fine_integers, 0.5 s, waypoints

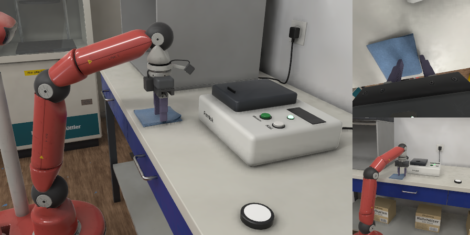R 406 -153 926, 0 0 -100, 0 -100 0, 44. Camera 134 -1031 1315, 31 86 -40, 94 -34 0
40603,-15313,92595,31375,-18,-29,4385

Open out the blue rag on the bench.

40536,-15239,91602,31360,-12,5,4385
